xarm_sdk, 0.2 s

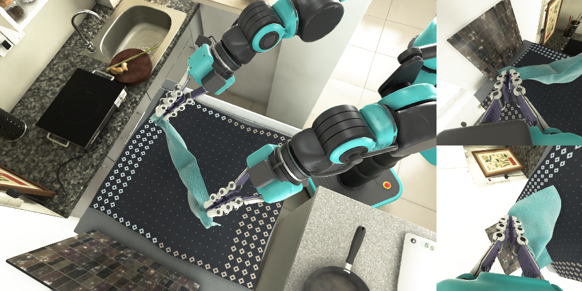R 925 -152 1525, 85 5 -53, -51 36 -78, 3. L 894 79 1523, 80 2 -60, 2 -100 0, 3. Camera 888 166 2041, -7 -36 -93, -94 35 -6
right.set_servo_cartesian([924.9, -152.3, 1524.7, -124.1, 19.3, -99.3])
right.set_gripper_position(20)
left.set_servo_cartesian([893.7, 79.2, 1523.2, -180.0, -52.9, 1.2])
left.set_gripper_position(20)

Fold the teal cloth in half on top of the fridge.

right.set_servo_cartesian([938.2, -156.1, 1527.4, -129.3, 38.7, -113.7])
right.set_gripper_position(0)
left.set_servo_cartesian([919.2, 89.1, 1530.9, -179.8, -58.5, 0.1])
left.set_gripper_position(0)
